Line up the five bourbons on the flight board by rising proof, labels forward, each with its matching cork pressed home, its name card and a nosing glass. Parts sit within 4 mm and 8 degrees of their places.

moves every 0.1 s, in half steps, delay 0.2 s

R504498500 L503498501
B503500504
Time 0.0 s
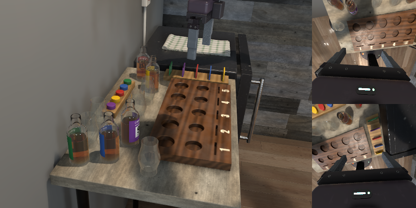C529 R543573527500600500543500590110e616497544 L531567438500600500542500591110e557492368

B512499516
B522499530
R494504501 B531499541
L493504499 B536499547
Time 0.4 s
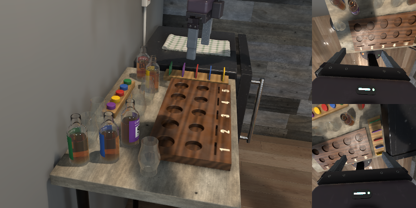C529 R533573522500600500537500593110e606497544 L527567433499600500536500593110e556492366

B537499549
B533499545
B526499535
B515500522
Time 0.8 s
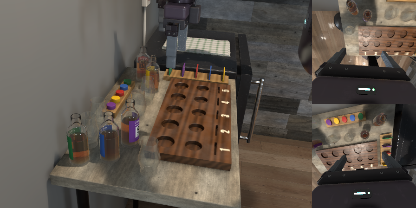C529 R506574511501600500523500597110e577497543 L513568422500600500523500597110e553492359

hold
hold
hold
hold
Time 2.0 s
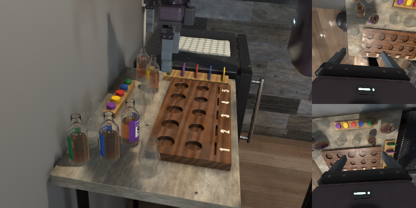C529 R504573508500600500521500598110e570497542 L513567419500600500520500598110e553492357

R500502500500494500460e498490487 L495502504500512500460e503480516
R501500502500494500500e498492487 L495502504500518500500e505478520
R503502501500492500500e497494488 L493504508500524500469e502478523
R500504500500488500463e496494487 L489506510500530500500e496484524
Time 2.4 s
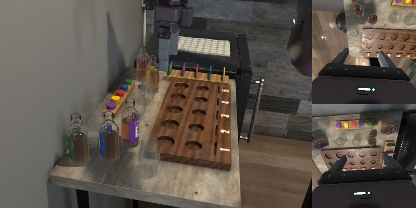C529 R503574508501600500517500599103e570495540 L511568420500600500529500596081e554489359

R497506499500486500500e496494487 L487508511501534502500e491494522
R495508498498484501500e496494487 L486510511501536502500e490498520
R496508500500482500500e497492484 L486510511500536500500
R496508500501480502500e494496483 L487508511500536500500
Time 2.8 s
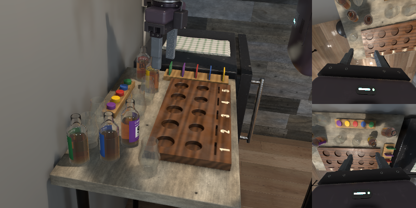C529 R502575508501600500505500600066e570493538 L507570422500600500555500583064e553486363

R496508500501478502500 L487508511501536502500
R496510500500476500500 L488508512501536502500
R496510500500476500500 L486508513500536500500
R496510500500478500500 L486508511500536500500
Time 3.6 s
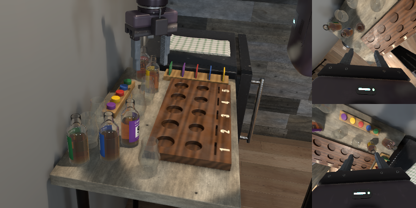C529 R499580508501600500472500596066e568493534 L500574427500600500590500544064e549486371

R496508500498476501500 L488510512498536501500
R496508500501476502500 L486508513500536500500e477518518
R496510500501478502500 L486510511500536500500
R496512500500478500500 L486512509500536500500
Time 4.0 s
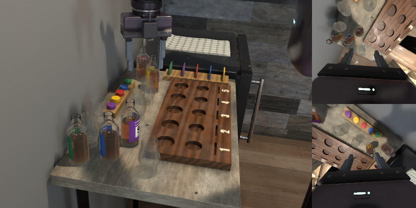C529 R497582508500600500453500588066e567494533 L497577430500600500599500513064e547487375

R495510498500478500500e486516489 L487512511501536502500
R495508498500478500500e486516489 L490510512501536502500e487510520
R496508500500478500500 L490508512500536500500e483514520
R496508500500478500500e487514491 L488508512500536500500e480520519
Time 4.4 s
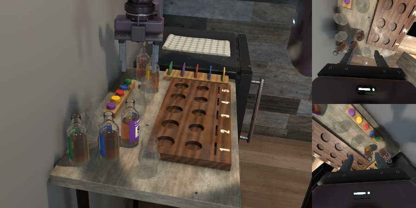C529 R495585507500600500440500580066e566496532 L494580432500600500599500489064e544489378

R495510498500476500500e486520494 L488510512500536500500
R495510498500476500500e487518491 L490512512500536500500
R496510500500478500500e489512487 L490512512501536502500
R496508500501478502500 L490512512501536502500e484522517
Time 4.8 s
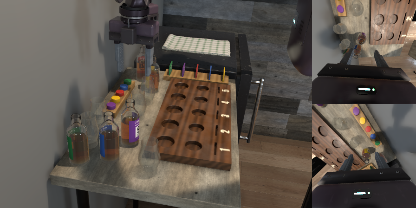C529 R493587507501600500427500568066e564498531 L491582435500600500592500461064e542491382

R497508499501478502500 L490510512500536500500
R495510498500478500500 L489512510500536500500
R493512499500478500500e484522490 L489512510500536500500e485518520
R493510499500476500500e484528494 L490514512500536500500e485522519
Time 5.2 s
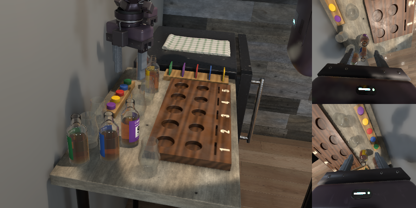C529 R491589507500600500416500555066e563499529 L488585437500600500578500437064e539493385

R496510500500478500500 L490514512500536500500
R496510500500478500500 L490514512501536502500e489516523
R496508500500478500500 L491512513501536502500e488522521
R496508497500476500500e488520488 L492512511500536500500e490518525
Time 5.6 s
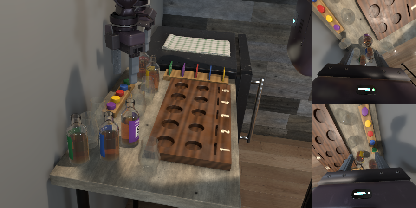C529 R489592507500600500408500539066e561502528 L484588440500600500557500418064e537497388

R495510498500476500500 L492512511500536500500e491514527
R496512500498478501500 L491514513500536500500e487520524
R496510500499478503500 L490514512501536502500e489520523
R496508500501480502500 L490512512501536502500e493516526
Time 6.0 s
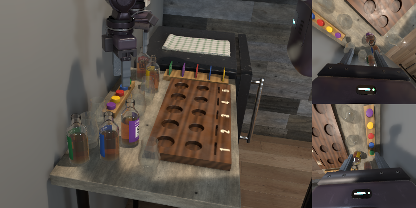C529 R487595506500600500402500522066e559505527 L482592442501600500531500405064e535500392

R499508498500482500500e488522484 L492512511500536500500e490520525
R497506499500482500500e488522488 L494512510500536500500e490522525
R498506501500484500500 L494514510500534500500
R498504501500488500500 L491512509501530502500
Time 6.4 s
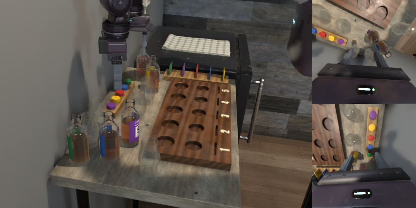C529 R486597506500600500400500507066e558507526 L479595445501600500504500400064e534503396

R500504500500492500500 L495510507501526502500e491522518
R504502498500494500500 L498508505500520500500
R504502498500494500500 L501506502500514500500
L501502502500508500500
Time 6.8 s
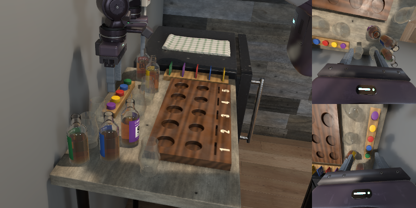C529 R485598506500600500400500499066e558507524 L477598447501600500482501402064e533506398

R503500501501498502500e493514495
hold
hold
R504498500500500500500
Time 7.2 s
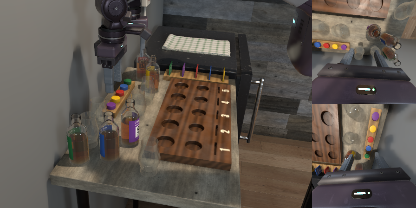C529 R485598506500600500400500497066e557508525 L477598447501600500480501402064e532506399

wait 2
R506498499 L505498497
R507496501
hold
L504498500
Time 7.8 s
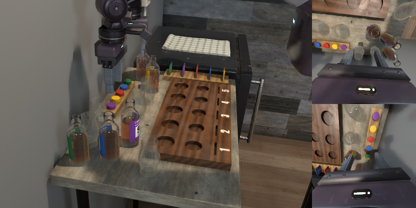C529 R485598506500600500400500497066e558508525 L477598447501600501480501402064e532506398

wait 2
R506500504 L504498494
R508500512 L504500489500502500500
R511498522 L503500483499504503500
R513498531 L504500476499506503500
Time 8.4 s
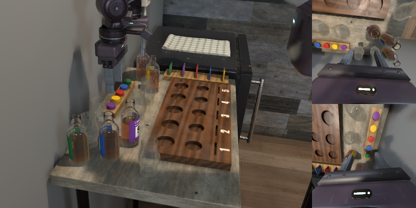C529 R486598507500600500400500497066e558508526 L477598446501600501480501402064e533505397

R518498547 L501498466500506500500
R524500557 L500498460500506500500e498508477
R524500568e515508540 L500498451500508500500e497512466
R524498573e516512541 L502498441500512500500
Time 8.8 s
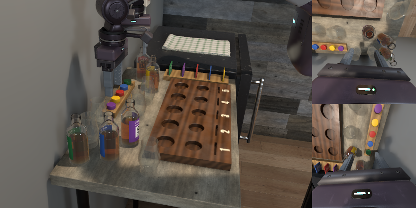C529 R489598517500600500400500497066e561506534 L477598439500600500475500403064e533505391

R528498575 L503498438500512500500
R529498577 L502498441500510500500
R524502568 L503504447498510501500
R518508556 L502510459498510501500e499514480
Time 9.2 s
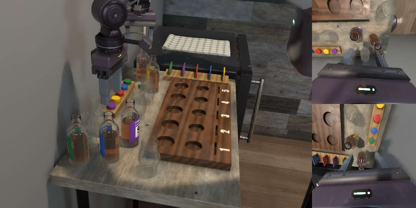C529 R493598532500600500400500497066e567507545 L477598427500600500468500405064e535505381

R513518540 L501520470500508500500e493526486
R509528527e495528509 L501530479500508500500e491526495
R507532514e491532504 L501530488500508500500
R507532505 L503526496
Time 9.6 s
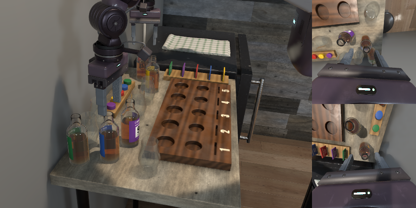C529 R496602544500600500400500497066e569510550 L477602419500600500460500408064e535508376

R504524500500500500500 L504518500500502500500
R504514498 L504510500500502500500
Le492512506
hold
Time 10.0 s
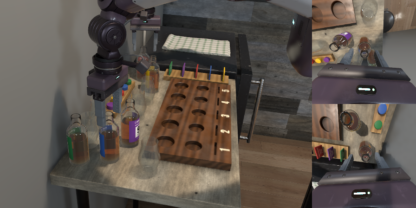C529 R496607545500600500400500497066e569513550 L477607418500600500458500409064e534510376

hold
R502500499
hold
hold
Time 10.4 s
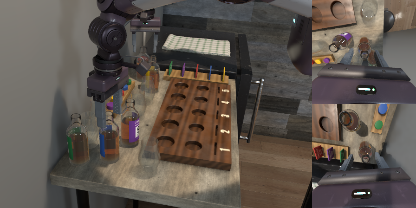C529 R496608545500600500400500497066e568513550 L477607418500600500458500409064e534511375

hold
R502504499 L502504499
R498512501e488526493 L501512497
R496526502e486538494 L501528497
R498540501 L501540497
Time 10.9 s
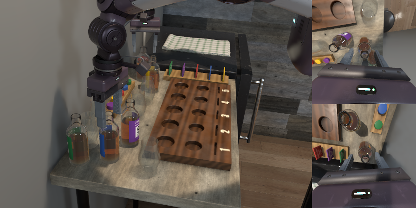C529 R496609545500600500400500497066e568515550 L477608418500600500458500409064e533512376

R498544501 L502544499e488542508
R500540500 L503540501
R502528499 L504530498
R504516500 L504518498
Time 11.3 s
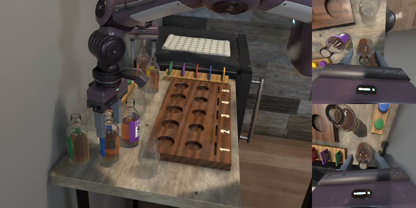C529 R495617545500600500400500497066e566521549 L477617418500600500458500409064e532519376

hold
hold
hold
hold
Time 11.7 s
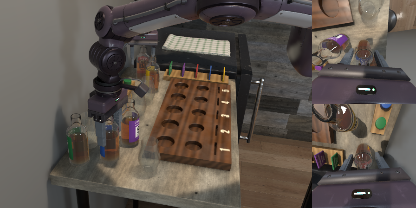C529 R495621545500600500400500497066e565523549 L477620418500600500458500409064e531520376

hold
R504500498
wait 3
R502498499500500500460 L502498499500500500460
R503498501500500500460 L502498499500500500460
R504498500500500500460 L502500499500500500460
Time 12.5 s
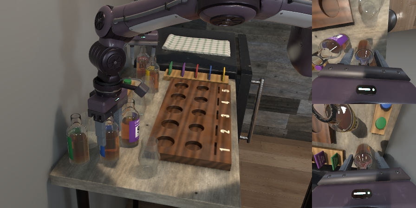C529 R495621545500600500400500497066e565523549 L477620418500600500458500409064e531520376

hold
R504498498500500500460 L504498498500500500460
R504498498500500500490 L504498498500500500490
R504498498501500502490 L502498499500500500490
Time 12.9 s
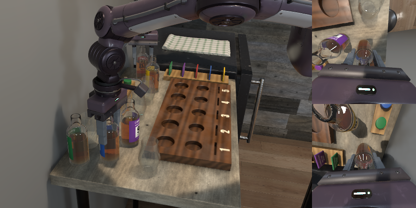C529 R495621545500600500400500497049e565523549 L476621418500600500458500409050e531520376

R502498499501500502490 L502498499500500500490
R502498499500500500500
hold
hold
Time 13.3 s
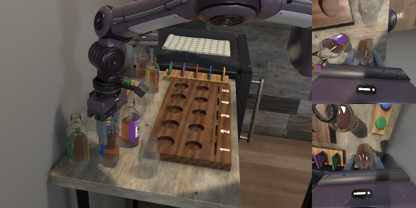C529 R495621545500600500400500497049e565523549 L476621418500600500458500409050e531520376

hold
hold
hold
hold
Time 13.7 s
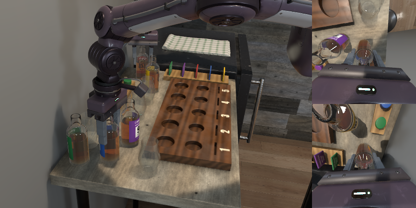C529 R495621545500600501400500497049e565523549 L476621418500600500458500409050e531520376

hold
hold
hold
R504496498 L504494498
R504494498 L502488499
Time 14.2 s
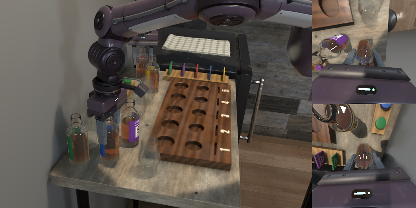C529 R495621545500600501400500497049e565523549 L476621418500600500458500409050e531520376

R504490498 L502476499
R504484498 L503468501500498500500
R504480500 L503464501500492500500
R504478500 L505466502500486500500
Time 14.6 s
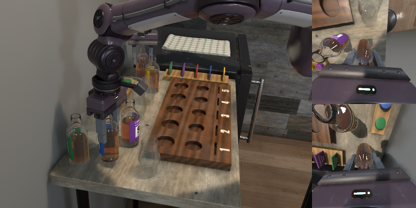C529 R494620545500600500400500497049e566522549 L476618418500600500458500409050e532518376

R504472498500502500500 L504470500500480500500
R504470498500506500500 L504474500500474500500
R504472498500510500500 L506472499500468500500
R504474498500510500500 L504470500500466500500
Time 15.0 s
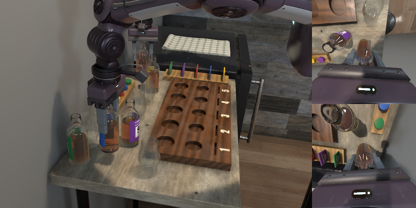C529 R494615545500600500400500498049e566520550 L476611418500600500470500405050e533516375

R504474500500512500500 L504470498500466500500
R504474500500514500500 L502468499500464500500
R504470500500516500500 L504468498500464500500e499488507
R506466499500518500500 L506468499500464500500e502478508
